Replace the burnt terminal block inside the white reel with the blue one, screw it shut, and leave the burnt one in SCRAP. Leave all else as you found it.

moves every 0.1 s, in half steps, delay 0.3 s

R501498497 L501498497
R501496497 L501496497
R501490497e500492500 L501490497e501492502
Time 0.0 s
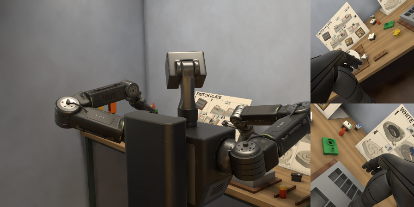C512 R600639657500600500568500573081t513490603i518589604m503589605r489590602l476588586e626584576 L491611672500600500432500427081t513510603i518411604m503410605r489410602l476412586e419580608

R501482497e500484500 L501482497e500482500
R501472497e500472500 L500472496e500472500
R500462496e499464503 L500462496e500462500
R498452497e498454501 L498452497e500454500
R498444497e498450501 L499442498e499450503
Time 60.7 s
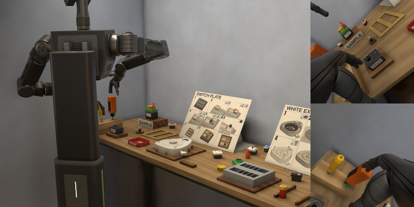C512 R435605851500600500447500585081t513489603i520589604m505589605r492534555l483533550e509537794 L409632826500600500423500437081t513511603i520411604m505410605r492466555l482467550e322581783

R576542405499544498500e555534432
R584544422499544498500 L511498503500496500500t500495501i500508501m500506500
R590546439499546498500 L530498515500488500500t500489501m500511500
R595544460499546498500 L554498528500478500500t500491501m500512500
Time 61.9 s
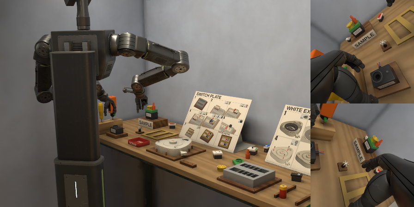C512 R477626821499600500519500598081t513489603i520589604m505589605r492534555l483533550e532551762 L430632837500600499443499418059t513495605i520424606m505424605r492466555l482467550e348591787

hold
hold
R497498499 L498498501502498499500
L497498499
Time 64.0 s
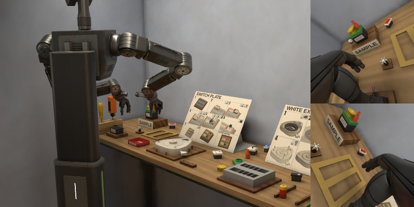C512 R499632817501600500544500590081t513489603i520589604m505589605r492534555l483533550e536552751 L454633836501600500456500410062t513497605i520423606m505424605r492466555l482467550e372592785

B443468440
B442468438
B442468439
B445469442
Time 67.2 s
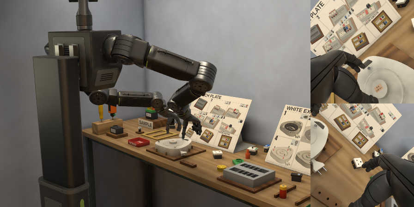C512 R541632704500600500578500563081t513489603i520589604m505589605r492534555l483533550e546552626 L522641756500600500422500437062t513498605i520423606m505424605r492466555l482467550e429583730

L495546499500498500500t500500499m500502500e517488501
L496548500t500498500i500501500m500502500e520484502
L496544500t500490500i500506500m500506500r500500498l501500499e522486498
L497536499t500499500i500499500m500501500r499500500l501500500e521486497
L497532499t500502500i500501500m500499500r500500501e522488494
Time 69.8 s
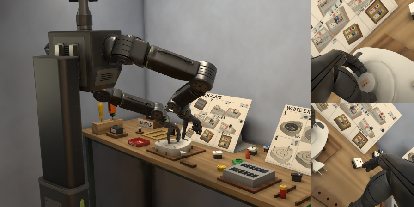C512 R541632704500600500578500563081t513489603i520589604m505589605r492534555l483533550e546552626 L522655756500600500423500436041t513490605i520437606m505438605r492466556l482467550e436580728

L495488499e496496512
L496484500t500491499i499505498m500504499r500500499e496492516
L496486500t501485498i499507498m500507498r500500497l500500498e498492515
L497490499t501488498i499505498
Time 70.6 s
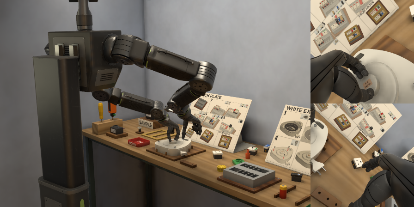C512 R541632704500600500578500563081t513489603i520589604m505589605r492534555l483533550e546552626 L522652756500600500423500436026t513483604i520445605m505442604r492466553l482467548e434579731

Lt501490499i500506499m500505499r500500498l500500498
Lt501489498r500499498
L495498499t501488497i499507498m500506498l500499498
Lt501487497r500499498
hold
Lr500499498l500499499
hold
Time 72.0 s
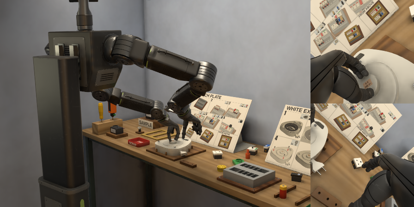C512 R541632704500600500578500563081t513489603i520589604m505589605r492534555l483533550e546552626 L521652756500600500423500436026t513482604i520445605m506442605r492465548l482465544e434579732

L497502499
L495506499r500500502
L495510499e509492499
L495512499e510490501
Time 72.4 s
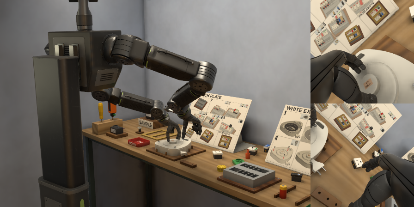C512 R541632704500600500578500563081t513489603i520589604m505589605r492534555l483533550e546552626 L521652756500600500423500436055t513494604i520427605m506427605r492466553l482467549e433579732

L496512500r500500501e514488501
L496510500
hold
L496502500
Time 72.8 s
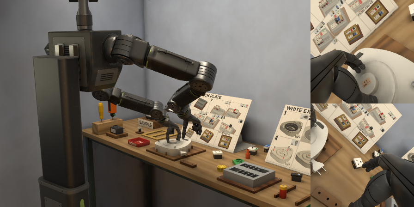C512 R541632704500600500578500563081t513489603i520589604m505589605r492534555l483533550e546552626 L521654756500600500423500436057t513495604i520426605m506426605r492466555l482467550e434579732

hold
Lt500496501i500503500m500503501
Lt500493500i500505500m500505500
Lt500494500
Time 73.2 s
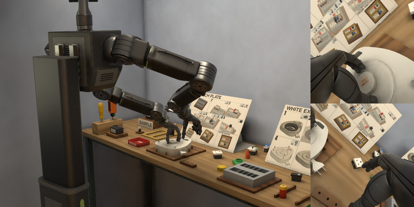C512 R541632704500600500578500563081t513489603i520589604m505589605r492534555l483533550e546552626 L521655756500600500423500437057t513495604i520426605m506426605r492466555l482467550e435578732

Li500505500m500505500
Lt500495500i500505500m500505500
Lt500495500m500505500
L495502499i500505500m500505500
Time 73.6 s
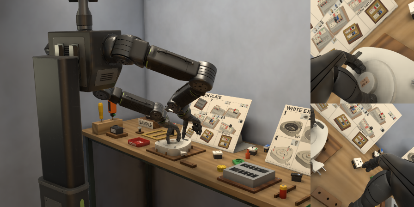C512 R541632704500600500578500563081t513489603i520589604m505589605r492534555l483533550e546552626 L521655756500600500423500437050t513492604i520430605m506430605r492466555l482467550e435578732

Lt500495500i500505500m500504500
Li500505500m500504500
Lt500501500i500505500m500504500
Lt500501500i500505500m500502500
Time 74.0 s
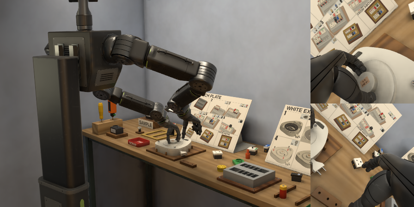C512 R541632704500600500578500563081t513489603i520589604m505589605r492534555l483533550e546553626 L521655756500600500423500436043t513489604i520433605m506434605r492466555l482467550e435578732

Li500505500m500499500
Li500506500
L495500499i500506500
L495496499i500506500
L495490499t500494500i499503499m500502500e497494511
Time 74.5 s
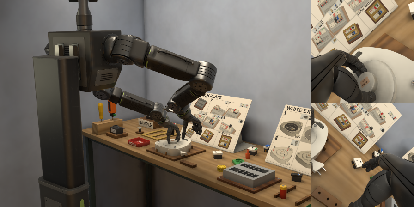C512 R541632704500600500578500563081t513489603i520589604m505589605r492534555l483533550e546552626 L521655756500600500423500436038t513489604i520438606m506438605r492466555l482467550e435578732

L495486499t501485498i499506498m500506498r500500498l501500499e497492514
L495486499t501482497i498507498m499508498l501500498
Lt501487498m499506498r500500497
Lt501485498i499509498m500507499l501500498
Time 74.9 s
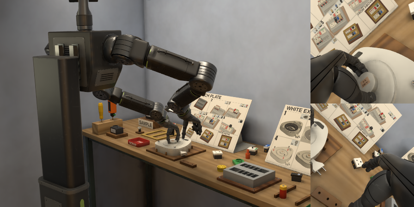C512 R541632704500600500578500563081t513489603i520589604m505589605r492534555l483533550e546553626 L521654756500600500423500436037t513489605i521441606m506437605r492466555l482467550e435578732

Lr500500498l501500498
Lt501484497i499510497m500507498r500500498
Lt501485497m500506498r500500498l500500498
L496496500i498509498r500500498l500500498
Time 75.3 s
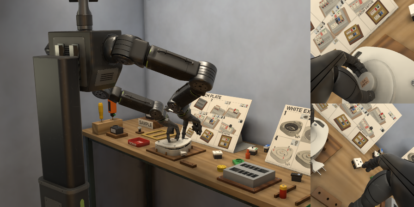C512 R541632704500600500578500563081t513489603i520589604m505589605r492534555l483533550e546552626 L521653756500600500423500437035t512486604i520440606m505438605r492466553l482467548e434577734

Lr500500498
L496494500
L497494499r499499498l500499499
L498492501
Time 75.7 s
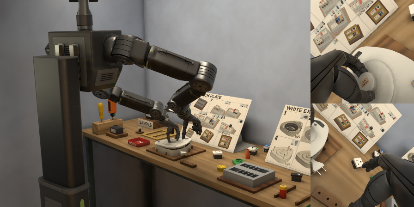C512 R541632704500600500578500563081t513489603i520589604m505589605r492534555l483533550e546552626 L521653756500600500423500436035t512487604i521440605m505439605r492466550l483467545e434577734

hold
hold
hold
Lr500499499l500499499
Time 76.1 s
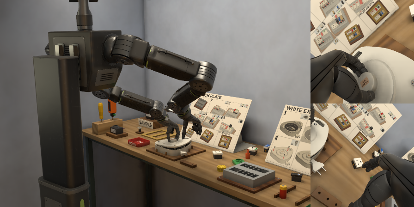C512 R541632704500600500578500563081t513489603i520589604m505589605r492534555l483533550e546552626 L521652756500600500423500436035t512486604i520440605m505439605r492466548l482466544e434577734

hold
L496490498
L495474499
L493456500
L487444498
R491500512t500511501i500495501m500495500 L463446497t502484497i499510498m500507498r500499499
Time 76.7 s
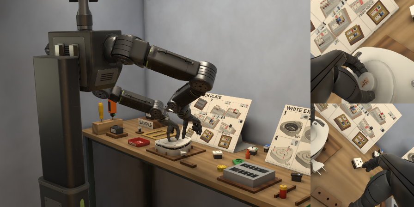C512 R541632704500600500578500563081t513489603i520589604m505589605r492534555l483533550e546552626 L521652756500600500423500436035t512486604i520440605m505439605r491465547l482465543e434577735

R484502531t500516501i500489501m500489500 L424458494t502482496i499511497m500508497
R472504559t500516501i500488501m500488500 L390472491t502479496i499512497m499509497
R463506583t500513500i500488500m500488500 L368482490t502478495e371510549
R456508601t500512500i500489500m500488500 L359486491i498512497e368502544
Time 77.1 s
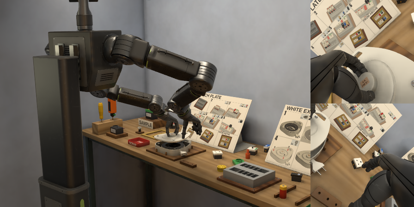C512 R541632704500600500578500563081t513491604i520588605m505589605r492534555l483533550e546553626 L519644756500600500423500436035t512486604i520440605m505439605r491464547l482465543e428576740

R454508609t500506500i500489500m500488500 L358486489m500509497
R453508612t500504500i501500500m500499500e461524610 L358486489
R453508612t500508499i500499499m500499499r500500499l500500499e454520609 L359486486
R453508612t500502500i500496500m500496500r499500500l499500500e446518609 L359486486
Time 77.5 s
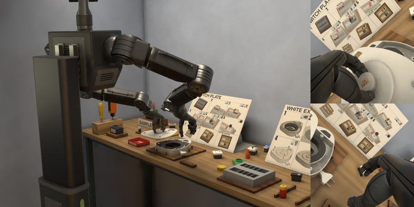C512 R536634717500600500578500563051t513510604i519572606m505573605r492534555l483533550e544557638 L500640754501600501423501436034t512486604i521441605m505439605r492464547l482465543e407579749

R451508613t500501500i500496500m500496500e437518605 L359486486
R454512607i500498500m500499500r500500501 L360486488
R457520596t499500500i500499500m500499500l501500500 L360486488
R468528571t500505500i500497500m500497500r500500499l501500499 L362486487498500501500
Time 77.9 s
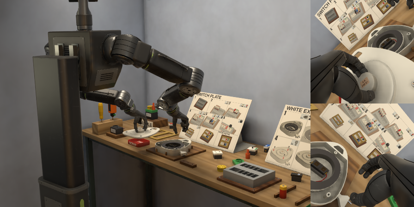C512 R529636734500600500578500563040t513516604i520569605m505569605r492534555l483533550e536561657 L479637753501600501423501436034t512486604i520441605m505439605r492464547l482465543e384576752

R481536542t500499500i500498500m500498500r500499500l501500500 L364486486
R493532516502498499500m500499500r500500501 L375486486
R500522500t500497500r500500501 L390488487
L419492490
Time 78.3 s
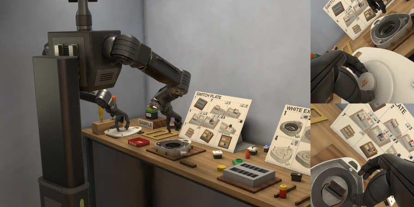C512 R522639752500600499578500563037t513516604i520565605m505566605r492534555l482533550e524564672 L455635752501600501423501436034t512486604i520441605m505439605r492464547l482465543e363568752

R502502496 L454496493
hold
hold
hold
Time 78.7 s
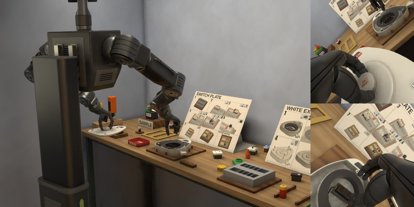C512 R520644756500600500577500564036t513515604i520563605m505564605r492534556l482533550e520567675 L432633750501600500423501436034t512486604i520441605m505439605r492464547l482465543e347556750

hold
hold
hold
R502498496 L502498496
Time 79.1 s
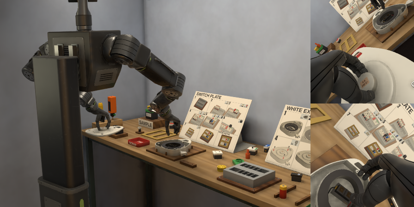C512 R520644756500600500577500564036t513515604i520563605m505564605r492534556l482533550e520567675 L430633750500600500423500436034t512486604i520441605m505439605r492464547l482465543e346555749

R503498493 L504498495
hold
hold
R501498497 L501498497
hold
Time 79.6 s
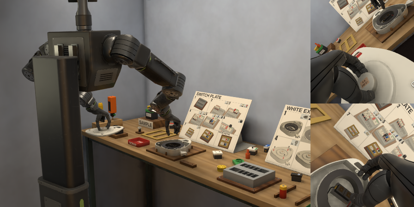C512 R520644756500600500577500564036t513515604i520563605m505564605r492534556l482533550e520567674 L430633749500600500423500436034t512486604i520441605m505439605r492464547l482465543e346555749

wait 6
R500516496502500499500m500499500
R500536496502500496500t500505500i500498500m500498500r500500499l500500499
R499554494506500494500t500502500l499500500
R499560494506500494500t500503500l500500499e460528510
R500556496506500494500t500507499i500496499m500496499r500500499l500500499e461524512
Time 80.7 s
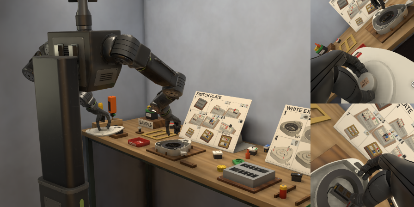C512 R520644756500600500577500564036t513515604i520563605m505564605r492534556l482533550e520567674 L431633749500600500423500436034t512486604i520441605m505439605r492464547l482465543e346555749

R501546497t500501500i500499500m500499500r500500501l501500500e462520514
R501540497t500505499i500497499m500497499r500500499l500500499
R500534496t500497501i500501501m500501501r500500501l500500501
R500522496
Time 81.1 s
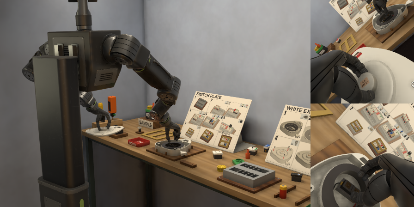C512 R520653755503600502577496564031t513518604i520562605m505562605r492534555l482533550e514571675 L431633749500600500423500436034t512486604i520441605m505439605r492464547l482465543e346555749

hold
Rt500498500
Rt500504500i500496500m500497500
Rt500506500i500493500m500494500
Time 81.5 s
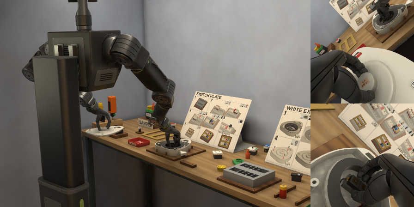C512 R521660755504600503577495564027t513521604i520560605m505560605r492534555l482533549e509574677 L431633749500600500423500436034t512486604i520441605m505439605r492464547l482465543e346555749

hold
R501498497t500505500i500493500m500494500
Rt500502499i500497499m500498499
Rt500506498i500496498m500497498r500500499l500500499
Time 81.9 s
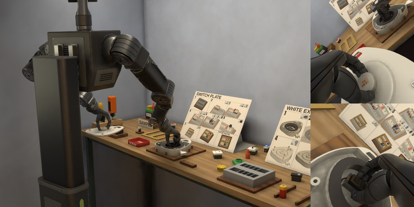C512 R520661755505600503577494564024t513521605i520558606m505559606r492534556l482533550e508575677 L431633749500600500423500436034t512486604i520441605m505439605r492464547l482465543e346555749

Rt501507497i499497498m500497498r500500497l500500498
Rt501508498i499496499m500496499l501500498
Rt501508498i499495499m500495499l501500498
Rt501508498i499494499m500494498r500500498l501501498
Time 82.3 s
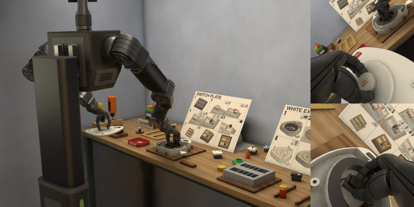C512 R521661755505600503577494564018t513524605i520553606m505555606r492534556l482533550e509575677 L431633749500600500423500436034t512486604i520441605m505439605r492464547l482465543e346555749

Rr500500498
Rr500500498l500500498 Lt501479495m501509497
hold
R500496496r500500498l500500498
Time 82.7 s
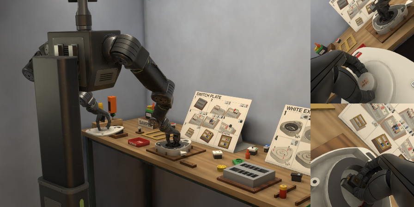C512 R521661755505600503577494563015t513527604i520553605m505555605r492534552l482533547e509575677 L431633749500600500423500436034t512486604i520441605m505439605r492464547l482465543e346555749

R500486496
R500476496
R499466498r500501498l500501498
R501458497
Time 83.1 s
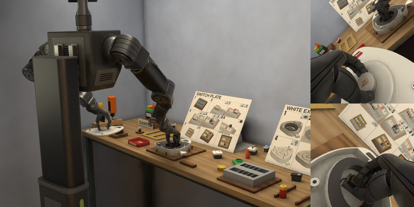C512 R521661755505600503577494563015t513527604i520553605m505555605r492533550l482533545e509574677 L431633749500600500423500436034t512486604i521441605m506439605r492464547l482465543e346555749

R501448497
R501442497
R499448498t500508498m500497499r499501499l500501500e532474495
R501460497e522478498
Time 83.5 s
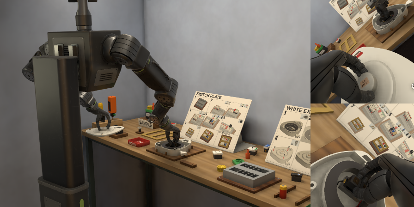C512 R521656755505600503577494563014t513527604i520553605m505553605r492534548l482534543e513573676 L431633749500600500423500436034t512486604i521441605m506439605r492464547l482465543e346555749

hold
hold
Lt503478495m499509497
hold
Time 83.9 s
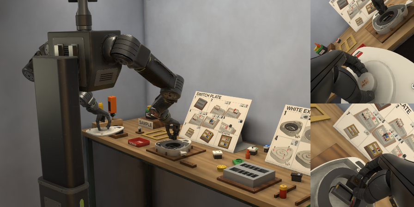C512 R521647755505600504577494563014t512526604i519553605m506553605r491535547l482535543e519569674 L431633749500600500423500436034t512486604i521441605m506439605r492464547l482465543e346555749

hold
R486496497500494500500
R471494494498486501500
R452490494497478502500
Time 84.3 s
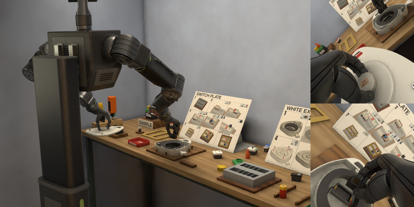C512 R521646755505600503577494563014t512526604i519553605m506553605r491535547l482535543e519568674 L431633749500600500423500436034t512486604i521441605m505439605r492464547l482465543e346555749

R439488492496472505500
R435488492496470505500
R435488492496468505500
R445490493496472505500e505490504
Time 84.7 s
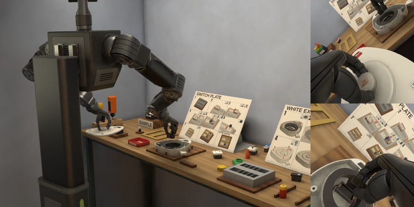C512 R517646755504600503573495568014t512526604i519553605m506553605r491535547l482535543e520568673 L431633749500600500423500436034t512486604i521441605m505439605r492464547l482465543e346555749

R456492493498478504500e504490507
R474494495
hold
R497498495498498501500
